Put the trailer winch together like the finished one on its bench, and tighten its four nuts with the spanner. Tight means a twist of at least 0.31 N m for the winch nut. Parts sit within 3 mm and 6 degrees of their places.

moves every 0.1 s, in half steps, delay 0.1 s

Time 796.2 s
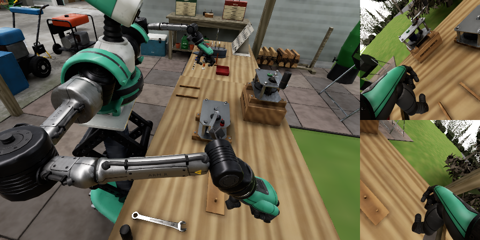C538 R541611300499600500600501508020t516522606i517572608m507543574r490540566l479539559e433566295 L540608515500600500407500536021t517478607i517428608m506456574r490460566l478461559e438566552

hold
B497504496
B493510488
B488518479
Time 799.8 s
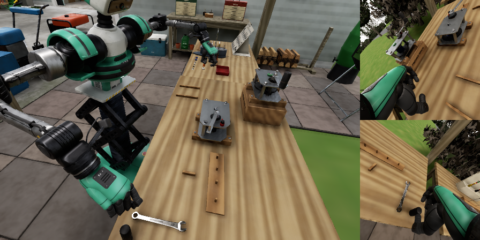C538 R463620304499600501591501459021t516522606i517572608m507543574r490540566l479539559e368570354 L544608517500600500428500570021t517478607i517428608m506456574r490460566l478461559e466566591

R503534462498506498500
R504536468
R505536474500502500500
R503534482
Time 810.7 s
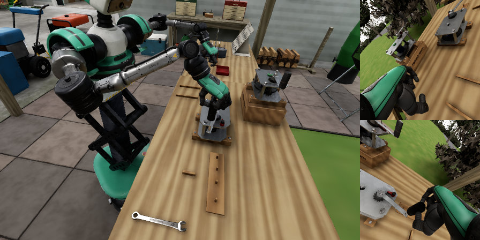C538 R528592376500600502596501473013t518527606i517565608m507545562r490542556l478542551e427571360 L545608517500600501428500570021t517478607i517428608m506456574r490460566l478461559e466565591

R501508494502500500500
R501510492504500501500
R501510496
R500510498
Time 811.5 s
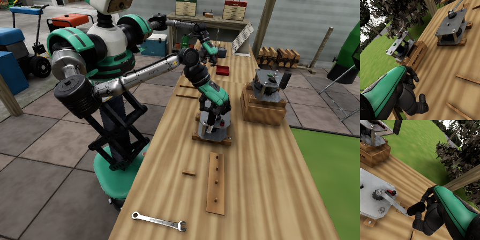C538 R529596374500600504596501473013t518527606i517565608m507545562r490542556l478542551e426573359 L545608517500600501428500570021t517478607i517428608m506456574r490460566l478461559e466565591

R498510500
R500510500
R500510500
R500510500
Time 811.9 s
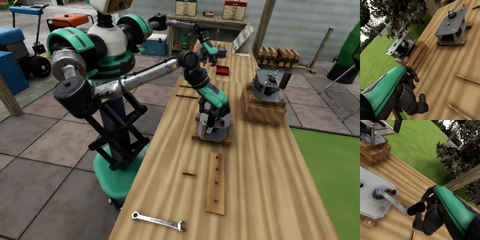C538 R529598374500600504596501473013t518527606i517565608m507545562r490542556l478542551e426574359 L544608517500600501428500570021t517478607i517428608m506456574r490460566l478461559e466565591

R500510500
R500510500
R498510500
R498510500e494498497
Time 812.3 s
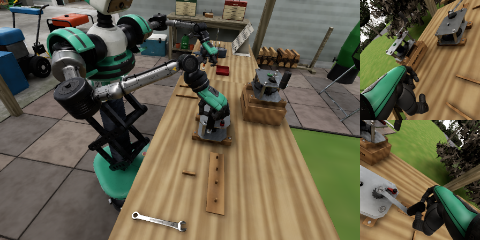C538 R529601374500600504596501473013t518527606i517565608m507545562r490542556l478542551e425575359 L545608517500600501428500570021t517478607i517428608m506456574r490460566l478461559e466565591

R500510500
R500508500
R500508500
R500510500
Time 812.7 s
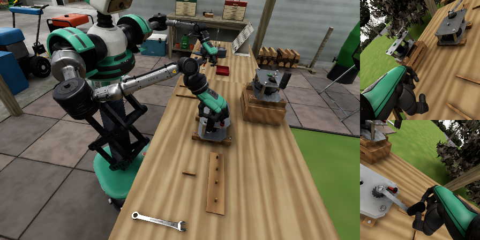C538 R528603374500600504596501473013t518527606i517565608m507545562r490542556l478542551e425575358 L545608517500600501428500570021t517478607i517428608m506456574r490460566l478461559e466565591

R500510500
R500508500
hold
hold
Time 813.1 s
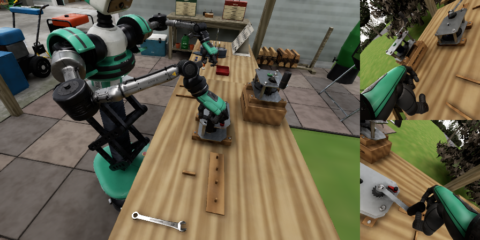C538 R529605374500600504596501473013t518527606i517565608m507545562r490542556l478542551e425576358 L545608517500600501428500570021t517478607i517428608m506456574r490460566l478461559e466565591

hold
R498502502
R498506502
R500508500
R500510500
hold
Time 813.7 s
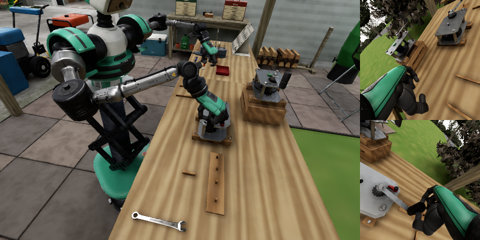C538 R528605374500600504596501473013t517527606i517565608m507545562r490542556l478542551e424576358 L544608517500600500428500570021t517478607i517428608m506456574r490460566l478461559e466565591

hold
R502508502
R502510502
hold
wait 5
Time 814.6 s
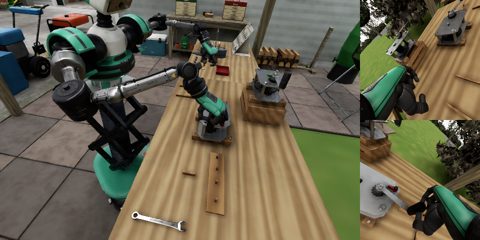C538 R528606374500600504596501473013t517528606i517565607m507545562r490542556l478542551e424576358 L544608517500600500428500570021t517478607i517428608m506456574r490460566l478461559e466565591

hold
R500510502
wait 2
R502504502
R502500502
R502496502
R500494502
hold
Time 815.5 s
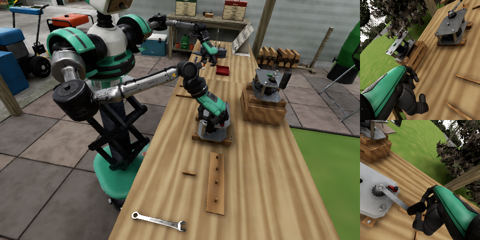C538 R529605374500600504596501473013t517528606i517565607m507545562r490542556l478542551e425576358 L544608517500600501428500570021t517478607i517428608m506456574r490460566l478461559e466565591

R500496500
hold
hold
hold
R502500498
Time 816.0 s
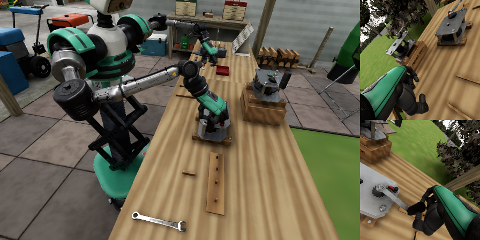C538 R529605374500600504596501473013t517528606i517565608m507545562r490542556l478542551e425576358 L545608517500600500428500570021t517478607i517428608m506456574r490460566l478461559e466565591

R504500499500496500500
R507500497500492500500
R509500496500492500500
R509500496500492500500
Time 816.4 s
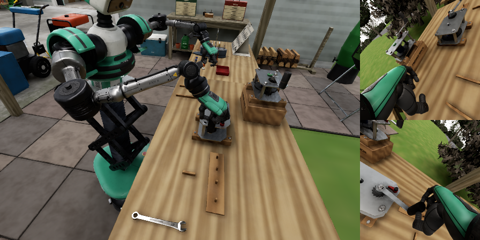C538 R530605374500600504597501476013t517528606i517565608m507545562r490542556l478542551e425576359 L544608517500600500428500570021t517478607i517428608m506456574r490460566l478461559e466565591

R511500496500490500500
R511500496500490498500
R511500498500490498500
R509500498500490500500
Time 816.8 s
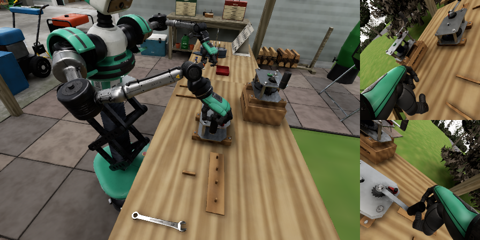C538 R532605373500600504599501483012t517528606i517565608m507545562r490542556l478542551e427576360 L545608517500600500428500570021t517478607i517428608m506456574r490460566l478461559e466565591

R511498498500490500500
R511498498500490500500
R511500498500492500500
R509500498500492500500
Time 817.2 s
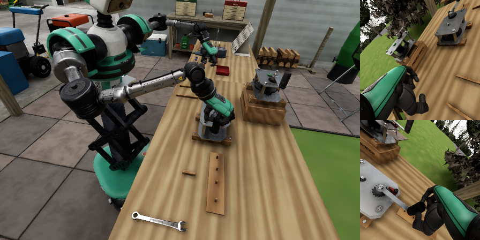C538 R534605373499600504600501491012t517528606i517565608m507545562r490542556l478542551e429576361 L545608517500600501428500570021t517478607i517428608m506456574r490460566l478461559e466565591

R508498499500492500500
R506498499500494500500
R506500499500496500500
hold
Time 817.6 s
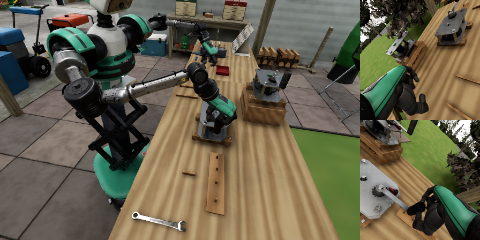C538 R536605372499600504600501495012t517528606i517565608m507545562r490542556l478542551e431576362 L545608517500600501428500570021t517478607i517428608m506456574r490460566l478461559e466565591

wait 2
Rt501503499i501495498
Rt501500500i500499500
Rt500499500i500501500
Rt500498500i500502500
Rt500497500i500502500
Rt499497500i499503500
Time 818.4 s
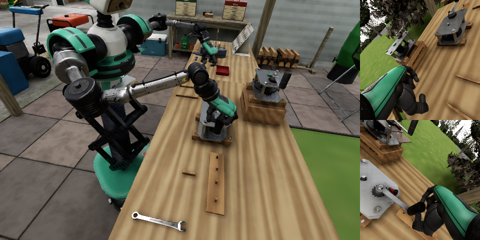C538 R536605372499600504600501495015t517526607i517567608m507545562r490542556l478542551e431576362 L544608517500600501428500570021t517478607i517428608m506456574r490460566l478461559e466565591

Rt499495500i499505500m500499504r500500503l500499503
Rt499497500m500498507r500499504
Rm500498507r500497504l501498506
Rm500500506r500499505
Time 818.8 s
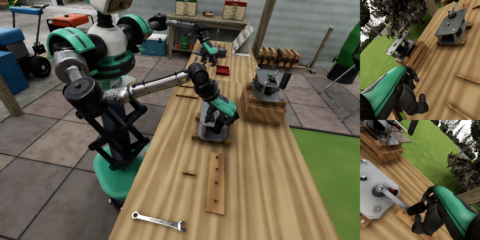C538 R536605372499600504600501495021t516521607i517572608m507543569r490541560l478540555e431576362 L545608517500600501428500570021t517478607i517428608m506456574r490460566l478461559e466565591

Rm500500505r500500504l500500503
Rr500501503l500500502
R498496500r500500502
R498490500r500500502
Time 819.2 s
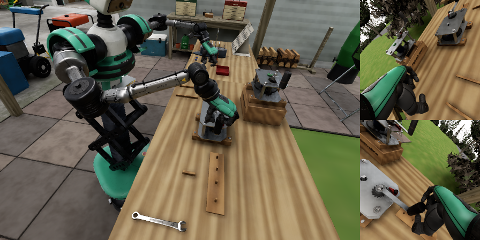C538 R536605372499600504600501495022t516521607i517572608m507543574r490541564l479540558e431576362 L545608517500600501428500570021t517478607i517428608m506456574r490460566l478461559e466565591

R500478500l500500501
R500464500r500500501
R495458495500504500500
R484462485500510500500
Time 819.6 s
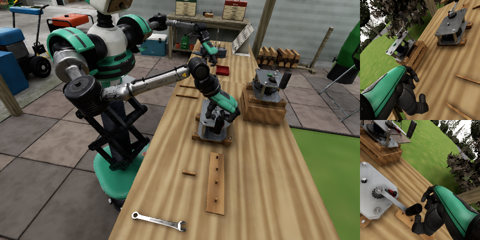C538 R536598372499600504600501494022t516521607i517572608m507543574r490541566l478539559e431574362 L545608517500600501428500570021t517478607i517428608m506456574r490460566l478461559e466565591

R471476470498520500500t500501500i500499500
R459492456498528500500
R453506449498534502500t500502499i500498499
R451512446498536502500t500501500i500499500
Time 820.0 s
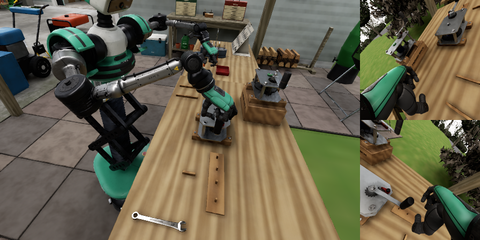C538 R528596364500600503597501476020t516522607i517571608m507543574r490541566l478540559e424573358 L544608517500600500428500570021t517478607i517428608m506456574r490460566l478461559e466565591

R451512446498536502500t500501500i500498500e453498477
R451512446498536502500t501503499i501496499m500500499r500500499l501500499
R449512446498536502500t500501500i500499500m500500501r500499500l501500500
R451510446498536500500i500501500
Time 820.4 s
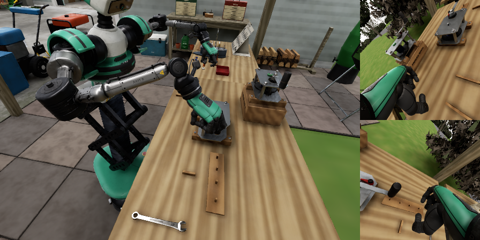C538 R518599353500600502588501452016t517524606i517568607m507543573r490540565l479540559e415573354 L545608517500600500428500570021t517478607i517428608m506456574r490460566l478461559e466566591

R451514446498536500500t500500501i500501501r500500501
R451518448498536502500
R452526453498536502500
R453534457500536502500
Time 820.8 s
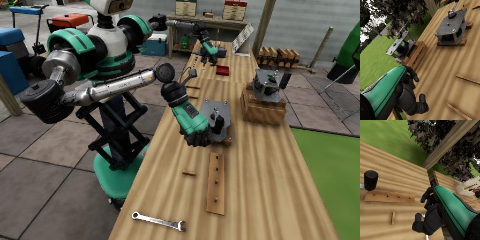C538 R509602343501600500575500434017t517524607i517569608m507543575r490540566l479539559e409574352 L544608517500600500428500570021t517478607i517428608m506456574r490460566l478461559e466566591

R453540459500536502500t501501500
R451542458500536502500t500501500e466502496
R450542460500536500500i500499500
R452540461500536500500
